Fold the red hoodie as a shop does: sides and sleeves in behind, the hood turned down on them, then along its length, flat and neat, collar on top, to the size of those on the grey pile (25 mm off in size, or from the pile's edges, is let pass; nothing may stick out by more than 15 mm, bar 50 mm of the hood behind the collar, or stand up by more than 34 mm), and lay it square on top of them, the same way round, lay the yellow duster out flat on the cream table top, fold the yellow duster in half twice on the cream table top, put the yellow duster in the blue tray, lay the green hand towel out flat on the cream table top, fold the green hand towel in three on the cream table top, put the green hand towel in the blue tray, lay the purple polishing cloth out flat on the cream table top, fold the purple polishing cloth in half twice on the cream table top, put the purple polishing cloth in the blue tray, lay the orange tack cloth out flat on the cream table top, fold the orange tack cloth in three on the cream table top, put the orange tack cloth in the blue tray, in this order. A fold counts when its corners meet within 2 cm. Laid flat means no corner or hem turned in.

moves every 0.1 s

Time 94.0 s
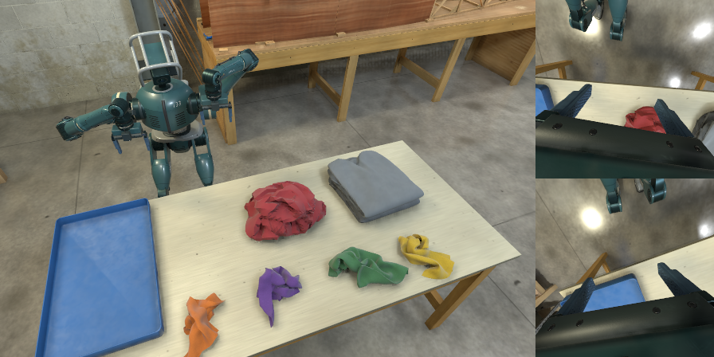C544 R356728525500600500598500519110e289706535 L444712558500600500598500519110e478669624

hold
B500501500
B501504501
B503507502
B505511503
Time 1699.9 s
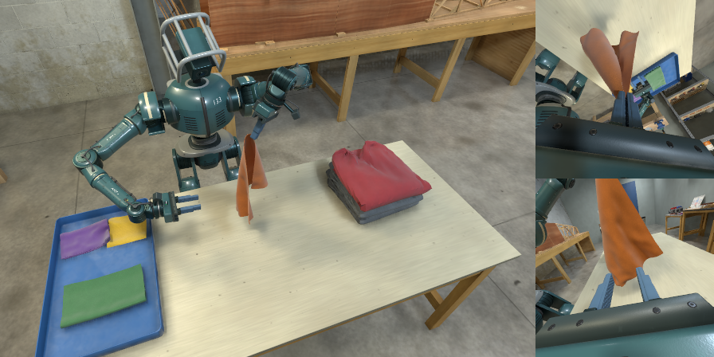C544 R438727451594511533533500406039e331706481 L490666469455588485462467414002e533650542

hold
hold
hold
hold
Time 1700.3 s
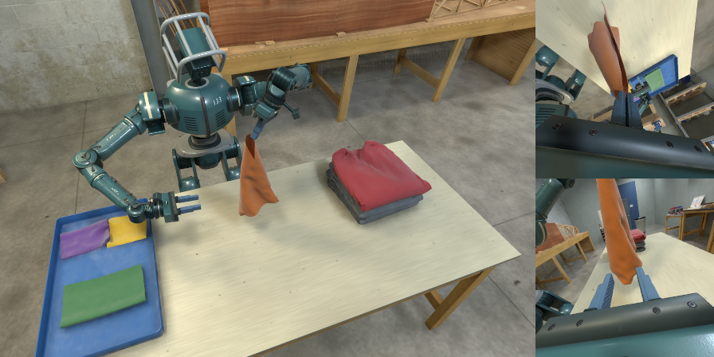C544 R438727451594511533533500406039e331706481 L490666469456588486464468412002e533649542

hold
hold
hold
hold
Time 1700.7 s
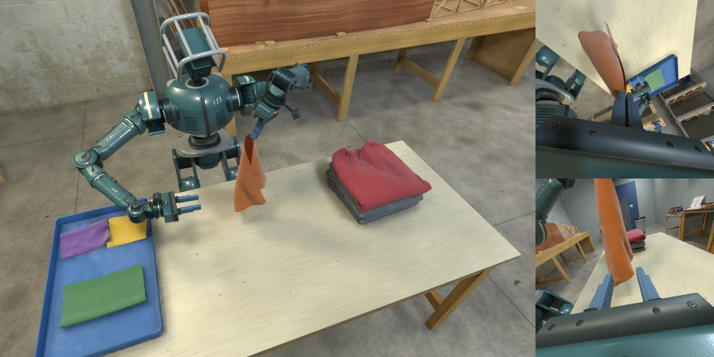C544 R438727451594511533533500406039e331706481 L490666469456588486464468413002e533649542

hold
hold
hold
hold
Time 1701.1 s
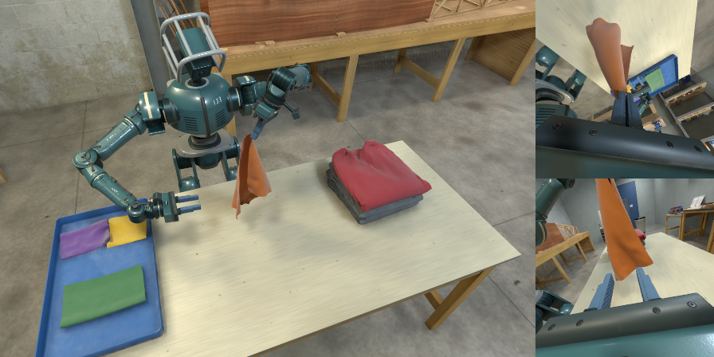C544 R438727451594511533533500406039e331706481 L490666469456588486464468413002e533649542

hold
hold
hold
hold
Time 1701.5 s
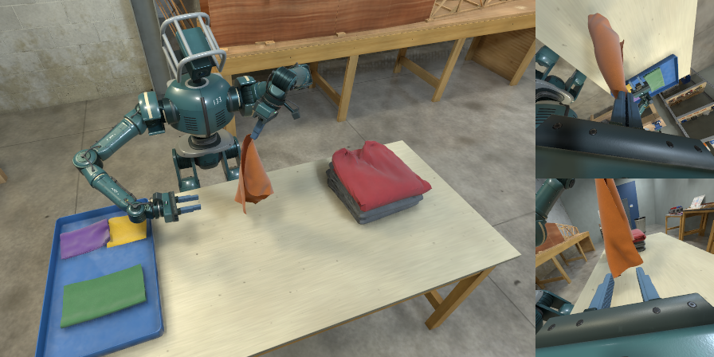C544 R438727451594511533533500406039e331706481 L490666469456588486464468413002e533649542

hold
hold
hold
hold
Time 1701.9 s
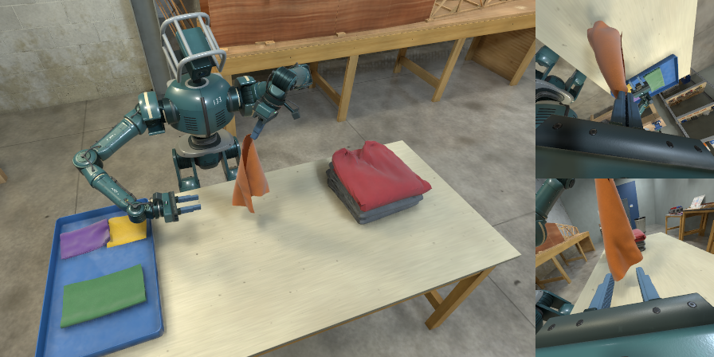C544 R438727451594511533533500406039e331706481 L490666469456588486464468413002e533649542

hold
hold
hold
hold
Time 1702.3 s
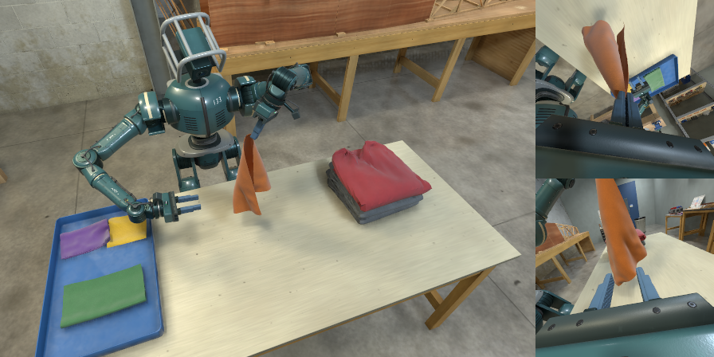C544 R438727451594511533533500406039e331706481 L490666469456588486464468413002e533649542

hold
hold
hold
hold
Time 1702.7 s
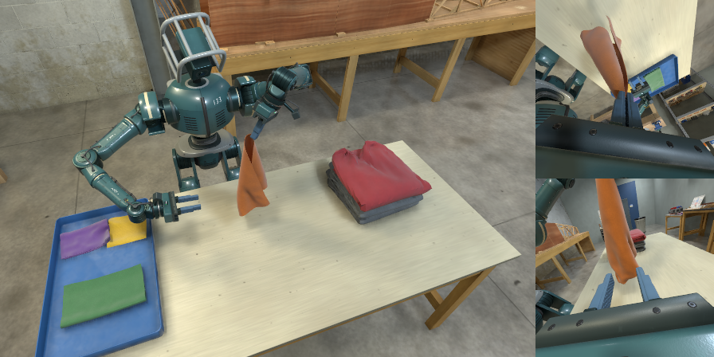C544 R438727451594511533533500406039e331706481 L490666469456588486464468413002e533649542

hold
hold
hold
hold
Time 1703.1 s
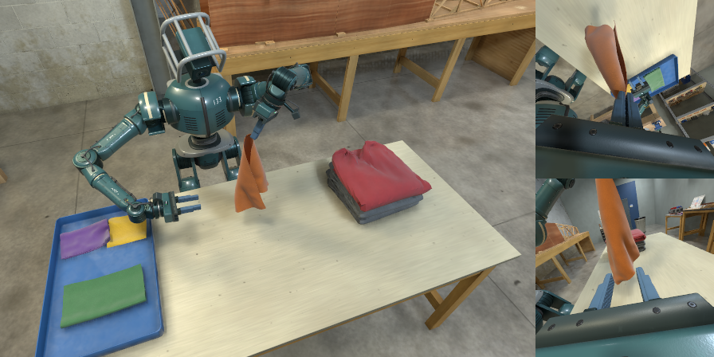C544 R438727451594511533533500406039e331706481 L490666469456588486464468413002e533649542

hold
hold
hold
hold
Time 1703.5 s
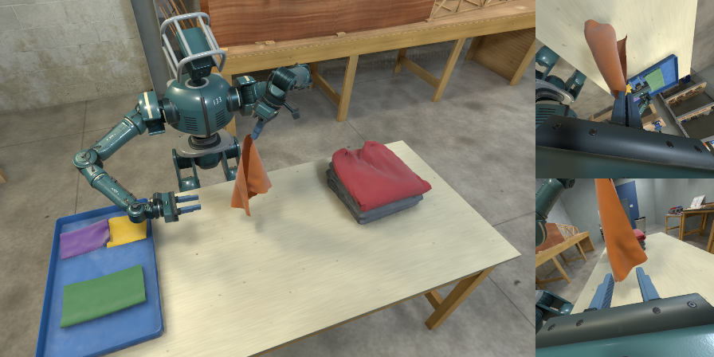C544 R438727451594511533533500406039e331706481 L490666469456588486464468413002e533649542

hold
hold
hold
hold
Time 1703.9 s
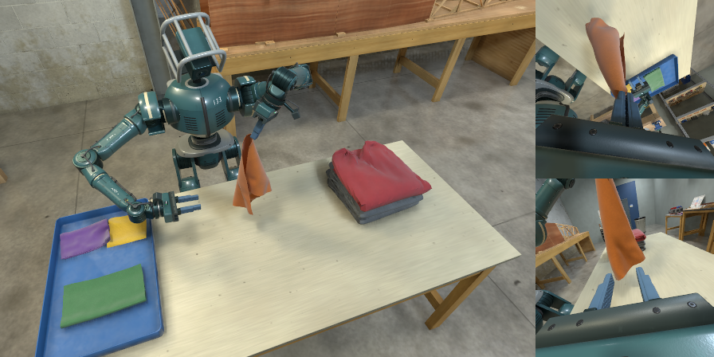C544 R438727451594511533533500406039e331706481 L490666469456588486464468413002e533649542

hold
hold
hold
hold
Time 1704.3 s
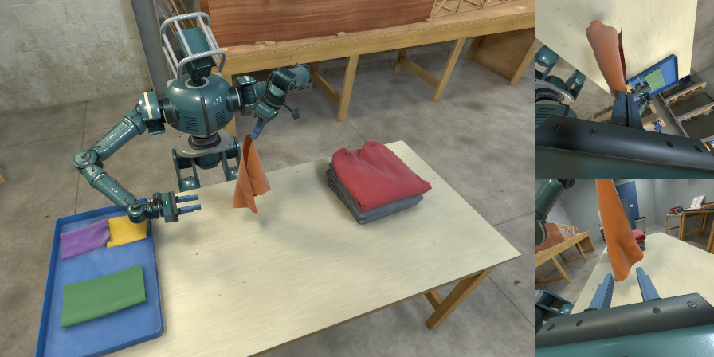C544 R438727451594511533533500406039e331706481 L490666469456588486464468413002e533649542

hold
hold
hold
hold
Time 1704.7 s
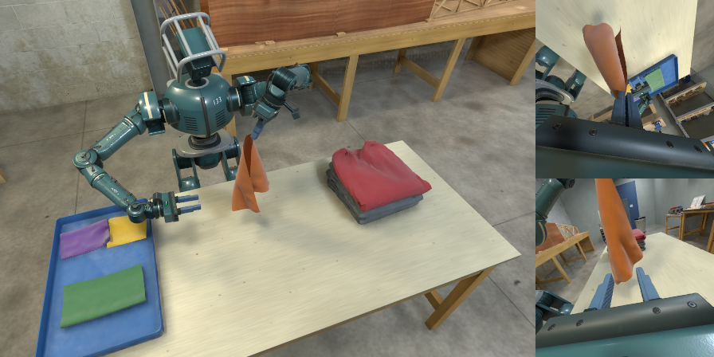C544 R438727451594511533533500406039e331706481 L490666469456588486464468413002e533649542

hold
hold
hold
hold
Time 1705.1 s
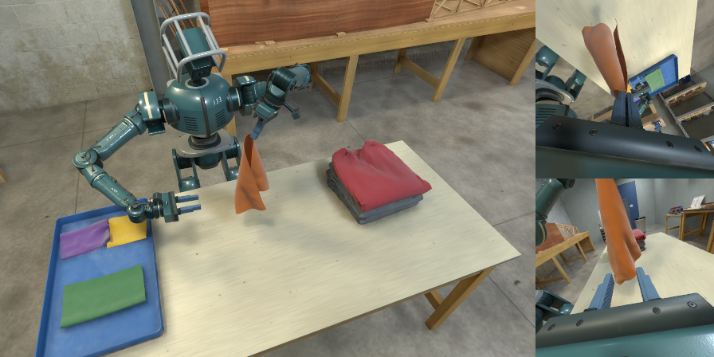C544 R438727451594511533533500406039e331706481 L490666469456588486464468413002e533649542

hold
hold
hold
hold
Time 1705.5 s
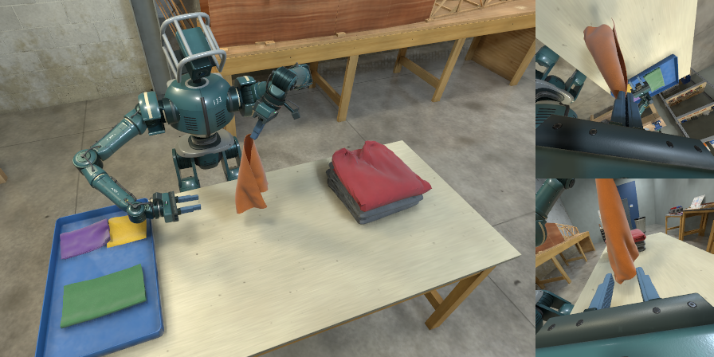C544 R438727451594511533533500406039e331706481 L490666469456588486464468413002e533649542

hold
hold
hold
hold
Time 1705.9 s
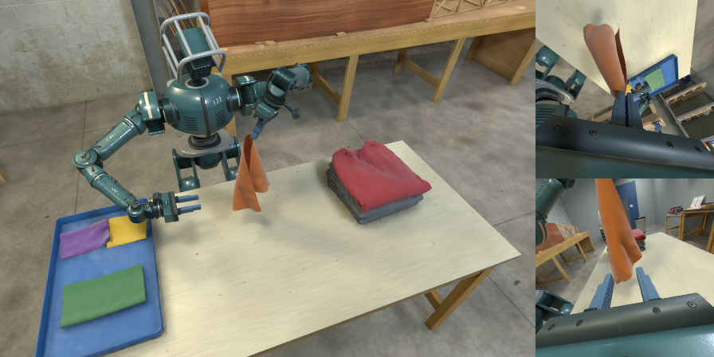C544 R438727451594511533533500406039e331706481 L490666469456588486464468413002e533649542

hold
hold
hold
hold
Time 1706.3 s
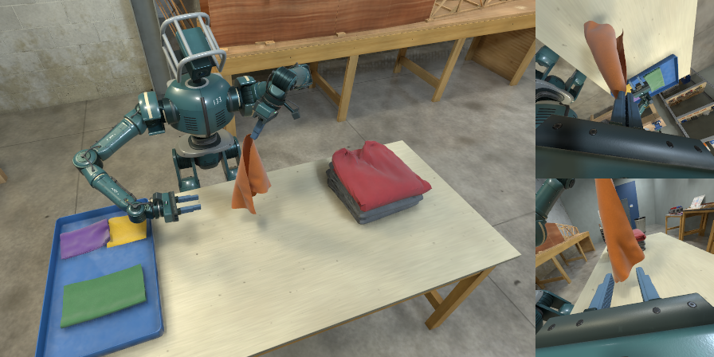C544 R438727451594511533533500406039e331706481 L490666469456588486464468413002e533649542

hold
hold
hold
hold
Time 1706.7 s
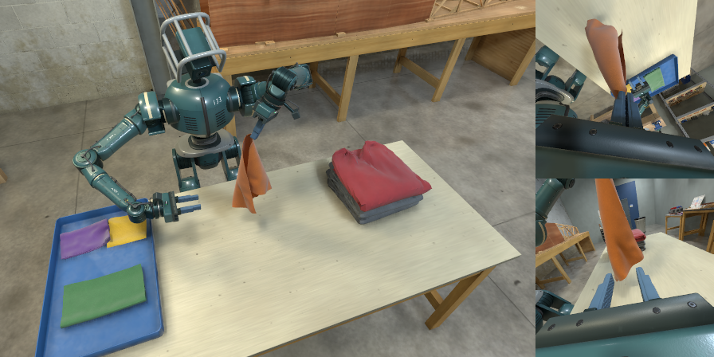C544 R438727451594511533533500406039e331706481 L490666469456588486464468413002e533649542

hold
hold
hold
hold
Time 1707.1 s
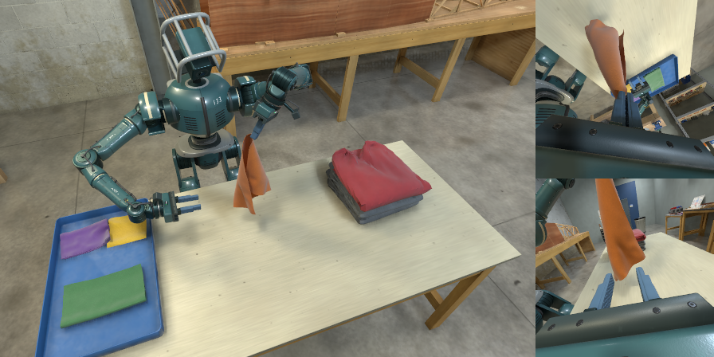C544 R438727451594511533533500406039e331706481 L490666469456588486464468413002e533649542

hold
hold
hold
hold
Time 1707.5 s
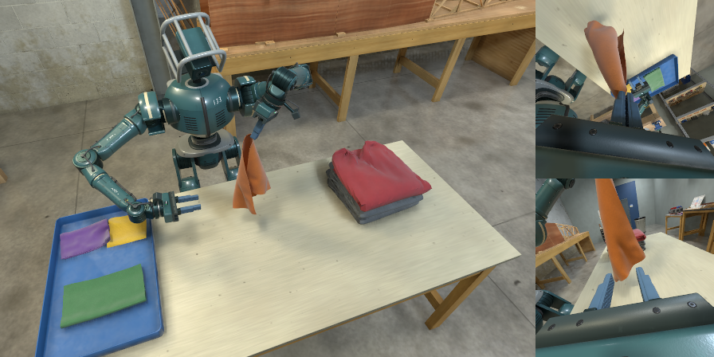C544 R438727451594511533533500406039e331706481 L490666469456588486464468413002e533649542

hold
hold
hold
hold
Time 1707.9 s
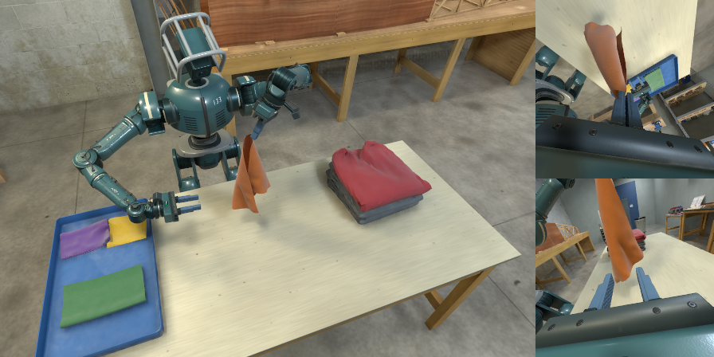C544 R438727451594511533533500406039e331706481 L490666469456588486464468413002e533649542

hold
hold
hold
hold
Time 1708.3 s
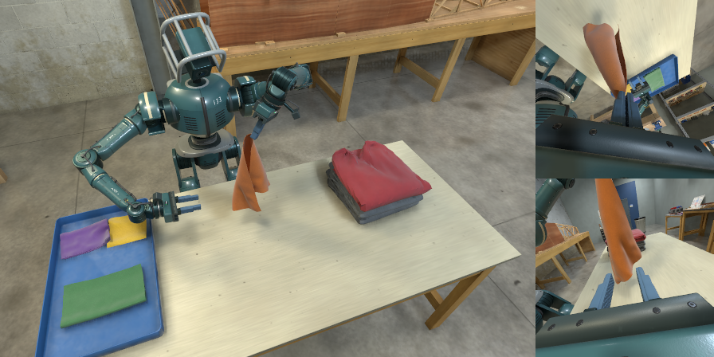C544 R438727451594511533533500406039e331706481 L490666469456588486464468413002e533649542

hold
hold
hold
hold
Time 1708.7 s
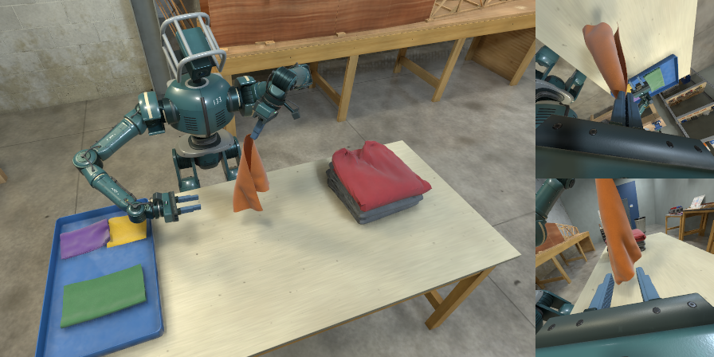C544 R438727451594511533533500406039e331706481 L490666469456588486464468413002e533649542

hold
hold
hold
hold
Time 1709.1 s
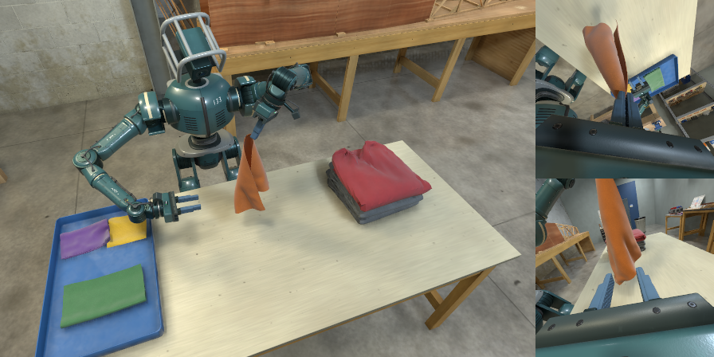C544 R438727451594511533533500406039e331706481 L490666469456588486464468413002e533649542

hold
hold
hold
hold
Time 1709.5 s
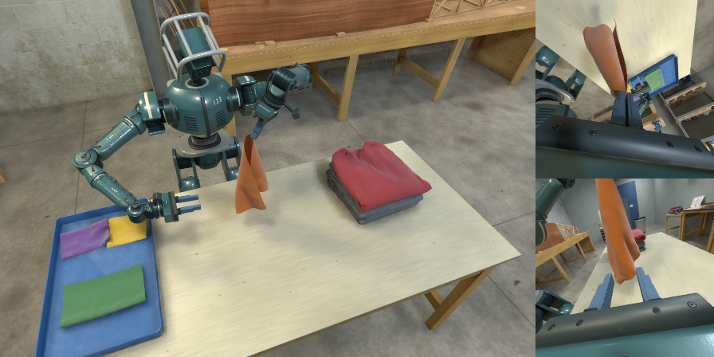C544 R438727451594511533533500406039e331706481 L490666469456588486464468413002e533649542

hold
hold
hold
hold
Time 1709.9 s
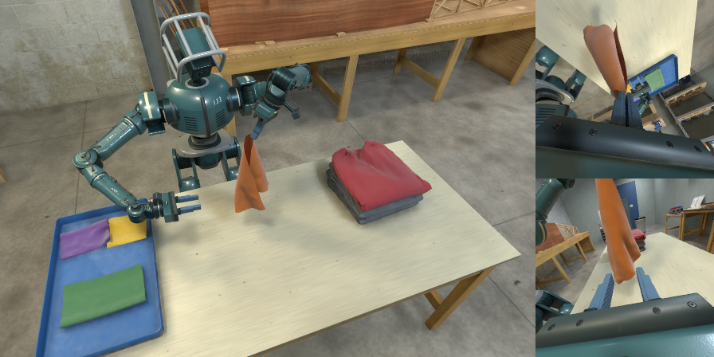C544 R438727451594511533533500406039e331706481 L490666469456588486464468413002e533649542

hold
hold
hold
hold
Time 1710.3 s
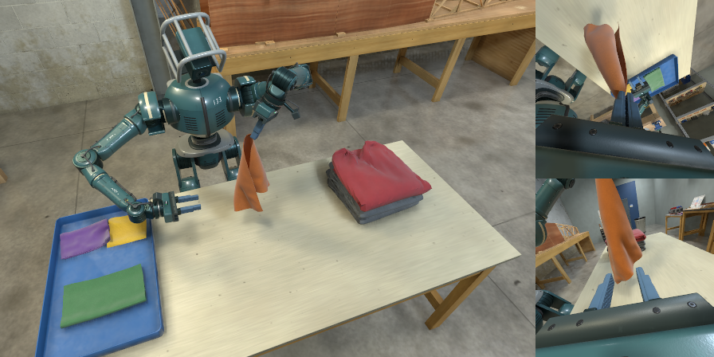C544 R438727451594511533533500406039e331706481 L490666469456588486464468413002e533649542

hold
hold
hold
hold
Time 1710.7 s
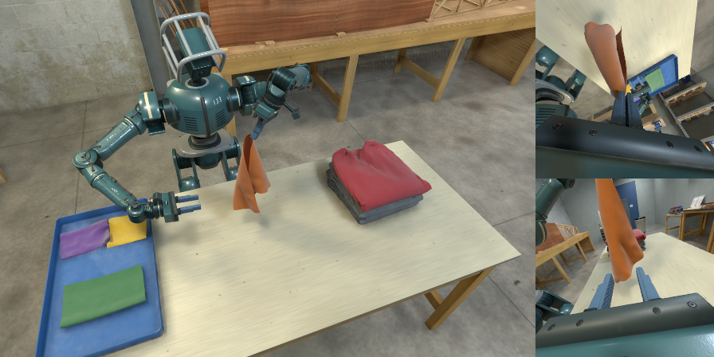C544 R438727451594511533533500406039e331706481 L490666469456588486464468413002e533649542

hold
hold
hold
hold
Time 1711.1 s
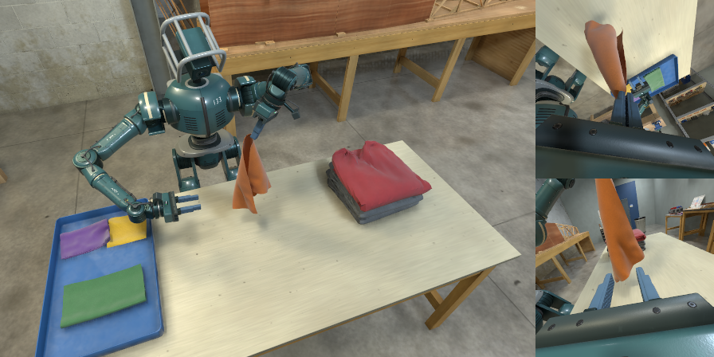C544 R438727451594511533533500406039e331706481 L490666469456588486464468413002e533649542

hold
hold
hold
hold
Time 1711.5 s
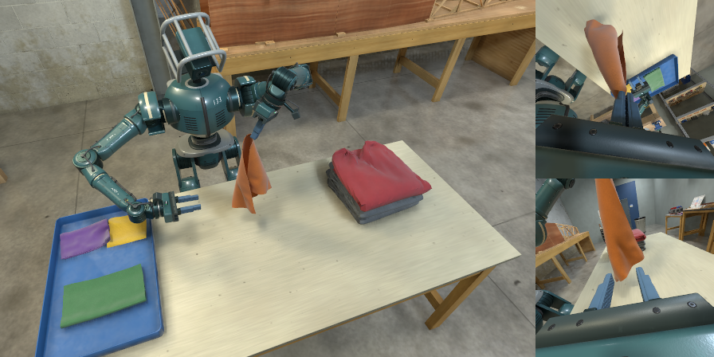C544 R438727451594511533533500406039e331706481 L490666469456588486464468413002e533649542

hold
hold
hold
R495502499 L506501504497505499500
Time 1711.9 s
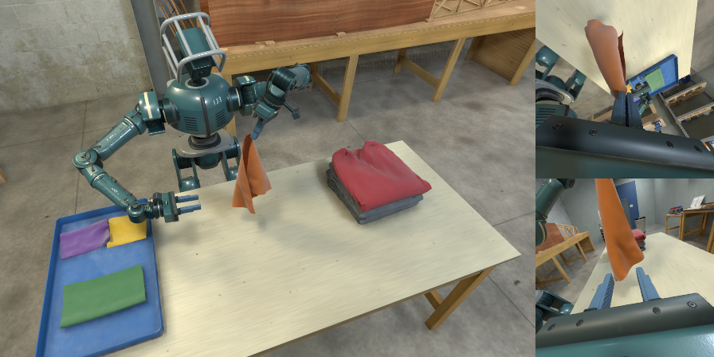C544 R438727451594511533533500406039e331706481 L490666469456588486464468413002e533649542

R490504499 L512502508494511499500
R489504499500500501500 L514502510493514498500
R489503499 L514502509493514498500
R488504498500500501500 L513503509493514498500
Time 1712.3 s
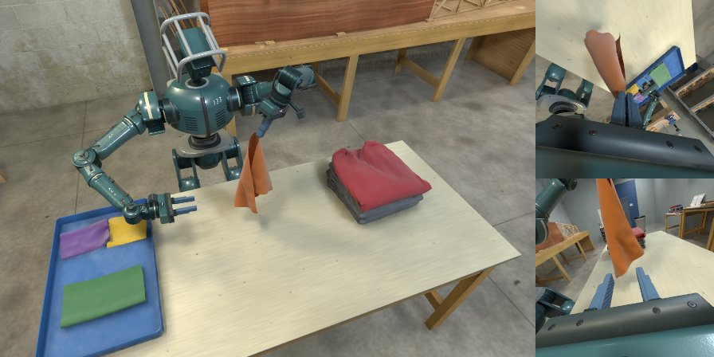C544 R433729450594512533533500406039e328706482 L496667472455588485447461425002e538652546

R488504498 L513503509493514498500
R489504499499500501500 L513502509493514497500
R489504500 L514502509493514497500
R489505500500500501500 L514502510493514498500
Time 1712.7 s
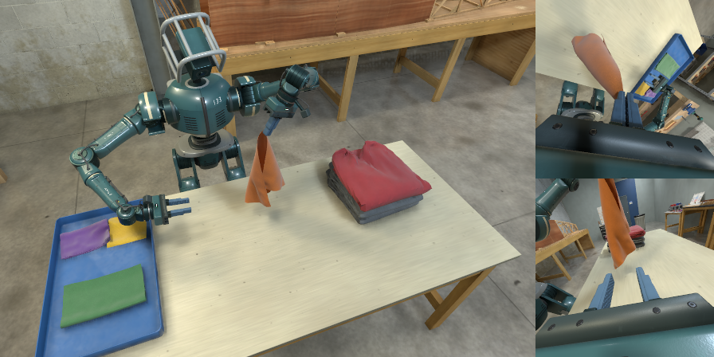C544 R428731450594513533533500406039e326706484 L501668476456588485431456443002e542655549

R488505499500500502500 L514502510494513498500
R488504499 L514503509494512498500
R488504499 L513504508494512498500
R489505499500500501500 L513505508494512498500
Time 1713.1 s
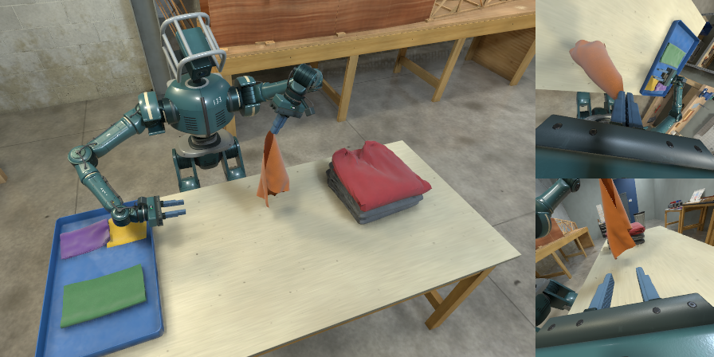C544 R423733449593515533533500406039e324705486 L508670481455588485420453462002e546658553

R489504500 L513505508494512498500
R489504500499499501500 L512505508495511498500
R489504499 L512505508495511498500
R493503500500500501500 L513505508494512498500
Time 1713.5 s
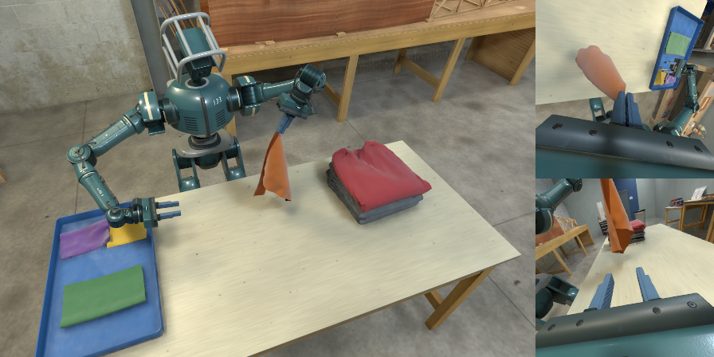C544 R418735449593516533534500406039e322705488 L513672484456588485413454481002e549662556

L513505509494512498500e506505511
L513504509494511498500
L513504508494511498500
L513505508495512498500
